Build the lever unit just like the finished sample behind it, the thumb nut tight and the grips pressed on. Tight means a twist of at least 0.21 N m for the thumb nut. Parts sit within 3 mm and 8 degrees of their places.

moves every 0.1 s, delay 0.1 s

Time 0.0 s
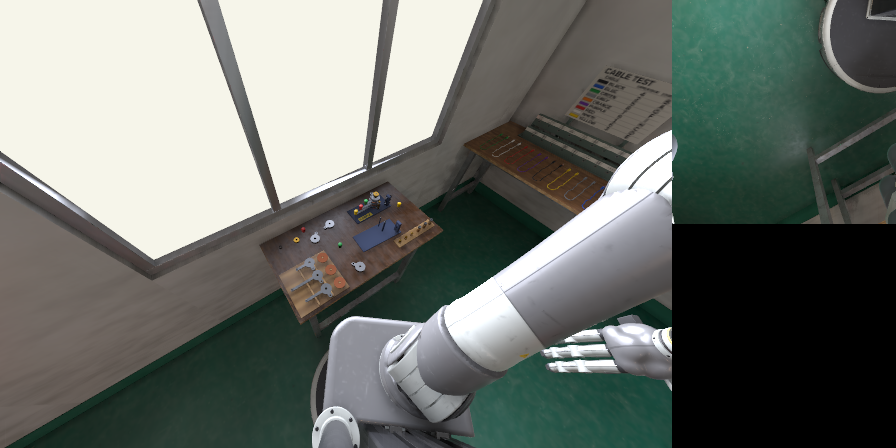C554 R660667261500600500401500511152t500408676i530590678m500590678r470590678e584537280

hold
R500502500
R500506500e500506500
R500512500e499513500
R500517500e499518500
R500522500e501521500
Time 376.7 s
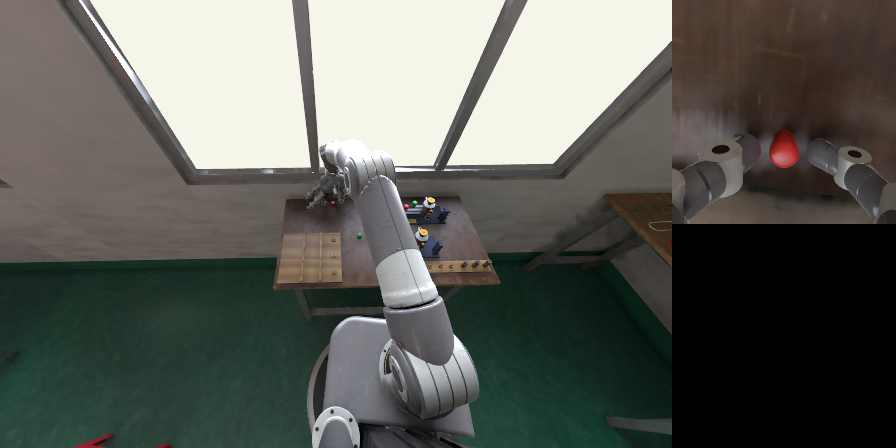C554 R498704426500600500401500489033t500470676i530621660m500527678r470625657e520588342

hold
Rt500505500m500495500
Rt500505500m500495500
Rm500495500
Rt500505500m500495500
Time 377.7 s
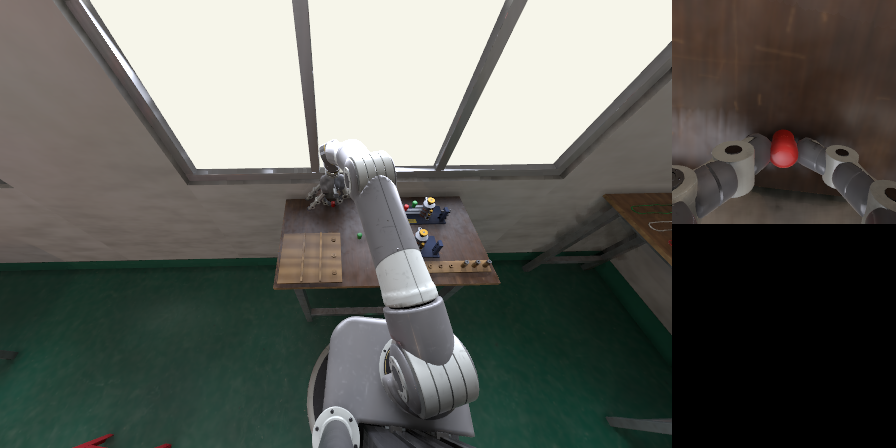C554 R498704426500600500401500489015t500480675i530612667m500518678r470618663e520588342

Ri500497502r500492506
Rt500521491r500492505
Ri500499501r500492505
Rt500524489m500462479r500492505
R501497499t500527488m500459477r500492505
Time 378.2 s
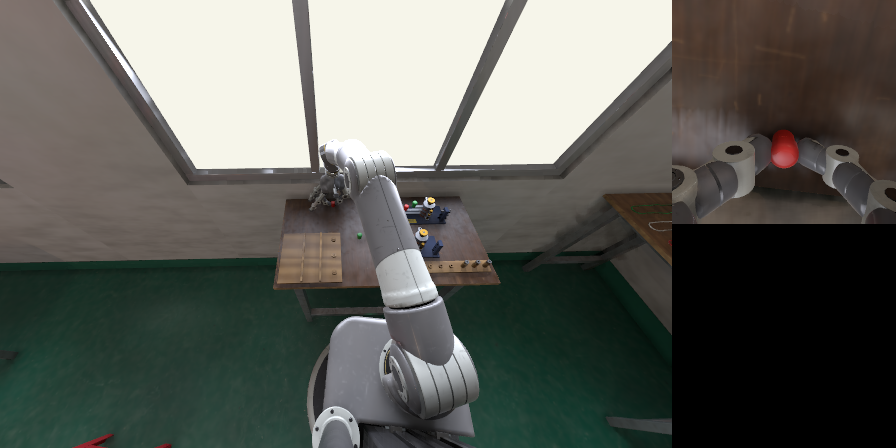C554 R498704426500600500401500489014t500480675i530607671m500518678r470605671e520588342

R502492497t500527487m500458476r500493504
R503485495r500496502
R505480492
R508474488500502500500r500498500
R511473484500505500500
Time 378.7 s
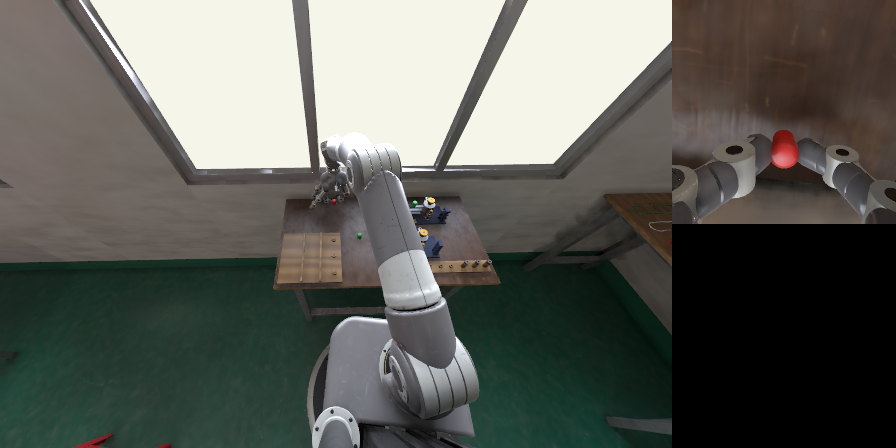C554 R500695422500600501400500490014t500480675i530608670m500518678r470598675e522578338

R516478482499511500500r500497501
R521486481499516500500
R523492481499518500500
R522495481499518500500
R522497483500518500500
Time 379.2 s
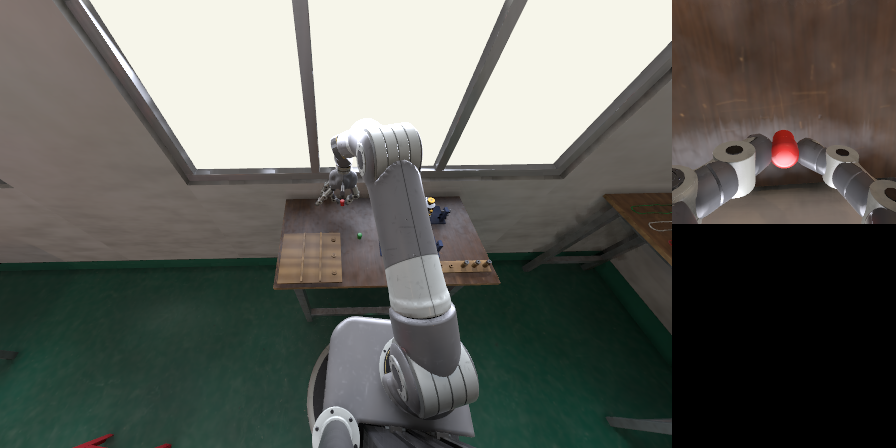C554 R511687412500600500402500519014t500480675i530608670m500518678r470595676e525564330

R522497483500518500500
R522496482499518500500
R522496483499517501500
R522497483500517500500
R522497482500518500500
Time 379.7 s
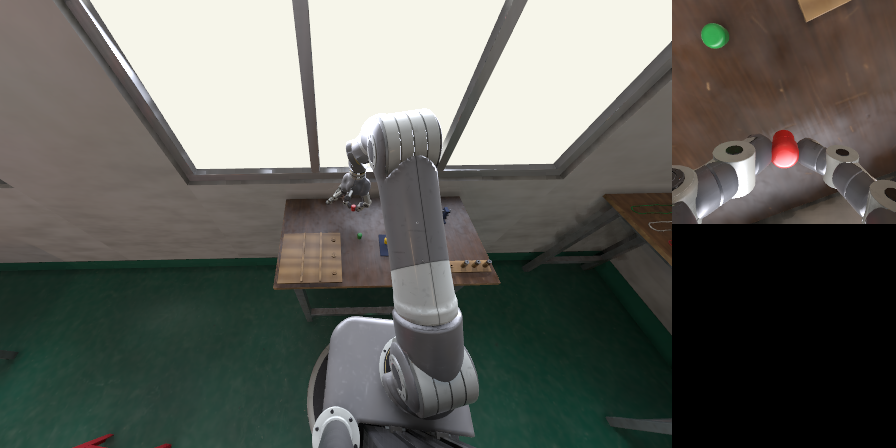C554 R523686403499600501414499551014t500480675i530608670m500518678r470595676e528556324

R521496482499518500500e500488489
R522497483499518500500
R521497483500518500500
R522497483500518500500
R522497482500518500500
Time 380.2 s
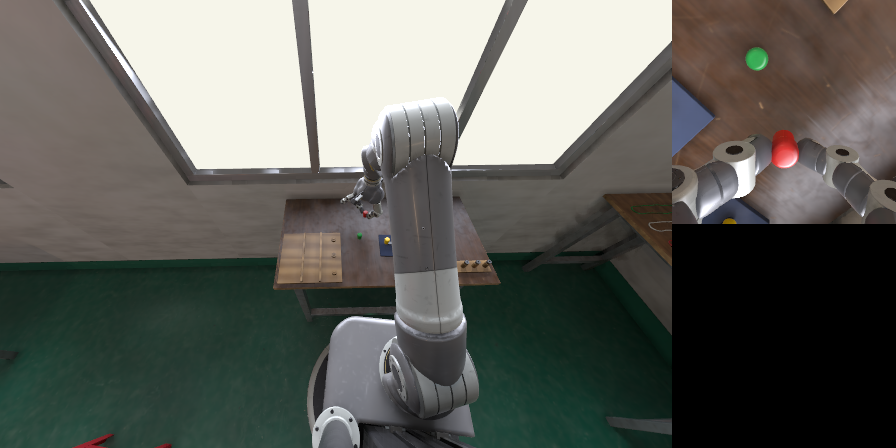C554 R535684393499600501437499578014t500480675i530608670m500518678r470595676e530550318

R523497483500518500500
R522496483500518500500
R522496483500518500500
R521497483500517500500
R521497483499518500500
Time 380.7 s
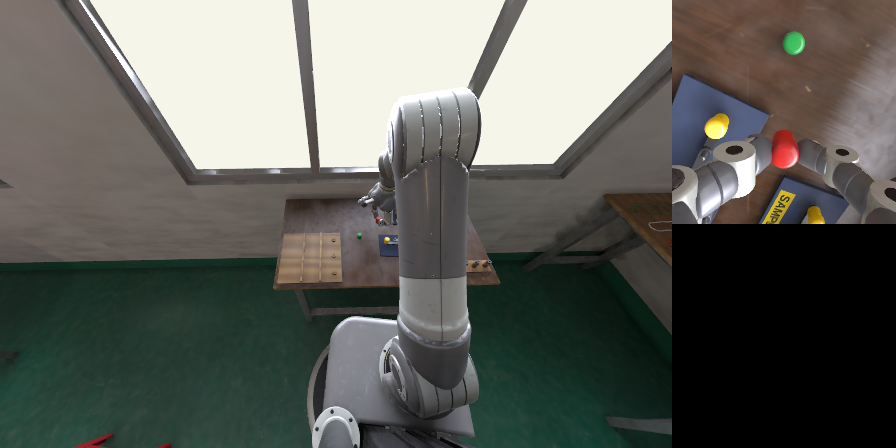C554 R547682383499600502467498595014t500480675i530608670m500518678r470595676e533544312

R522497482499518500500
R522498481500517500500
R524501480500514499500
R523505482500511499500
R518507487500507500500
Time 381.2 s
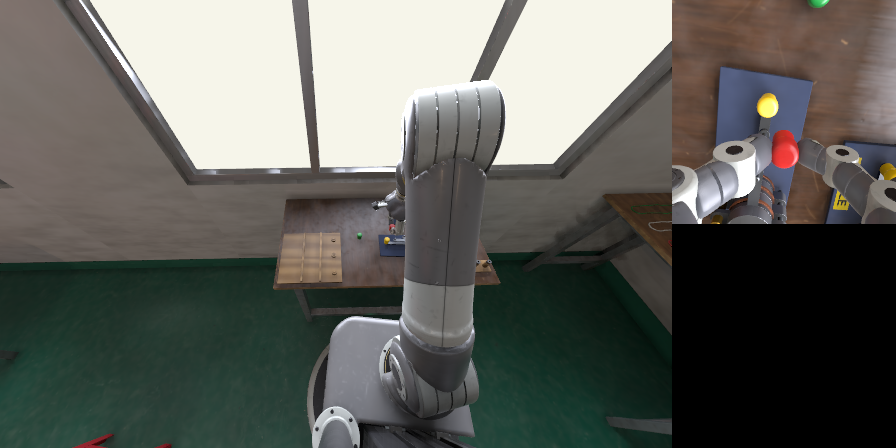C554 R560682373500600502497498600014t500480675i530608670m500518678r470595676e536541308

R511506491
R505503496500501500500
hold
R500500500
hold
hold
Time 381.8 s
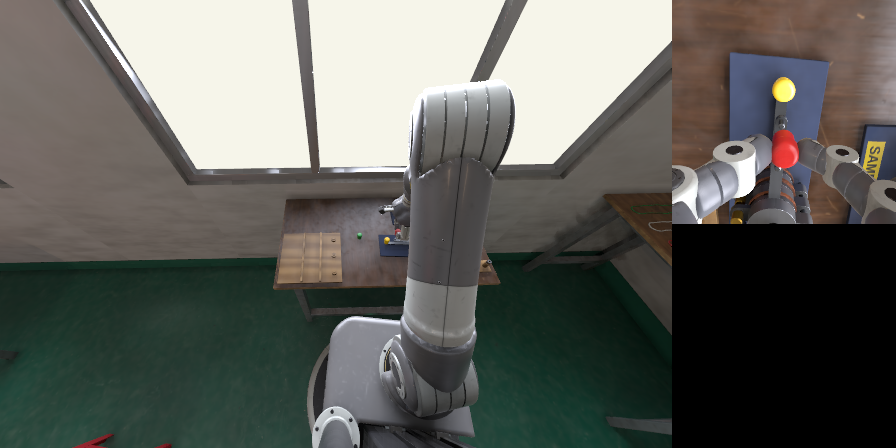C554 R563684371500600502499498600014t500480675i530608670m500518678r470595676e537541308

R500501500
R500502500
R500504499
R500506499
R500508499
R501509499
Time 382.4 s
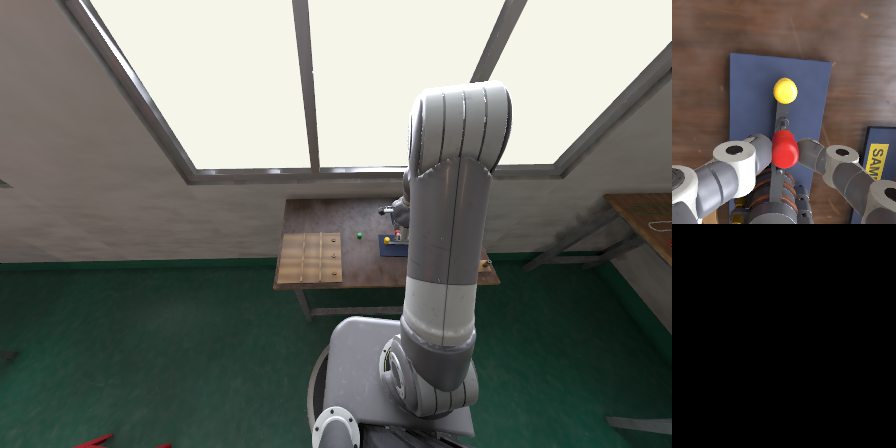C554 R563686371500600502499498600014t500480675i530608670m500518678r470595676e537542310

R501508500
R501507500
R500505500
hold
R500500500
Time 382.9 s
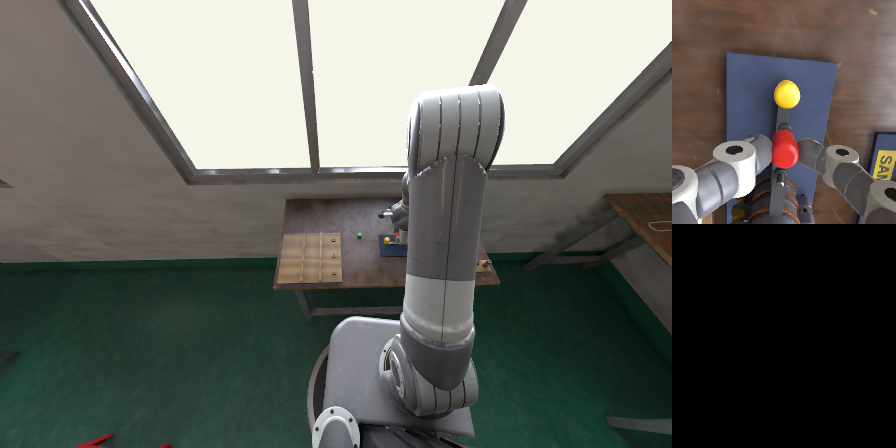C554 R563690370500600502499498600014t500480675i530608670m500518678r470595676e538544312

R500500500
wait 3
R500500500
R500501500
R499502501
R499503501
R500503500
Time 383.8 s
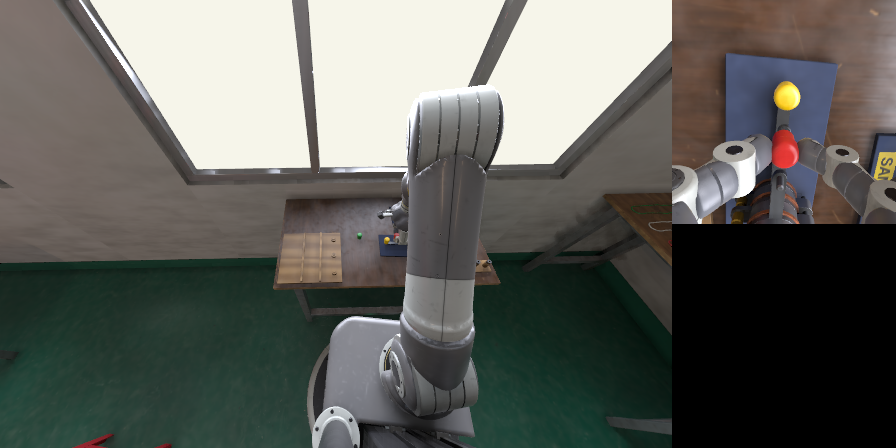C554 R563691371500600502499498600014t500480675i530608670m500518678r470595676e538544313

R501503499
R500503500
R500503500
R500502500
R500502499
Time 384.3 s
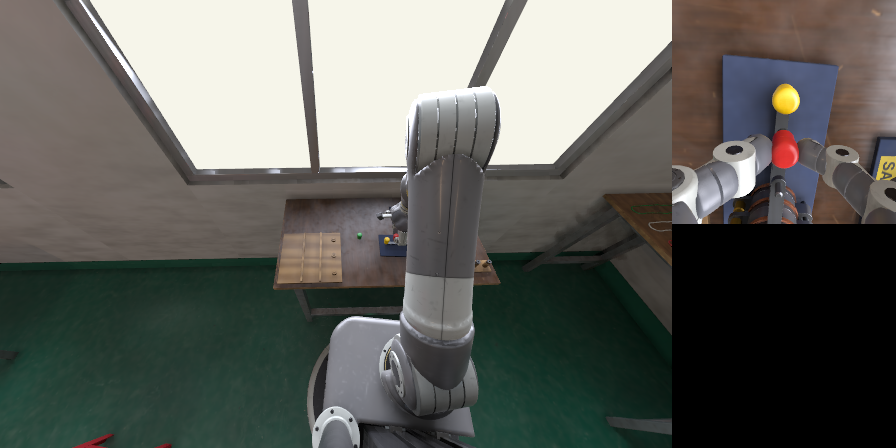C554 R563693371500600502499498600014t500480675i530608670m500518678r470595676e538545314

R500502500
R500502500
hold
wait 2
R500501500
R500502500
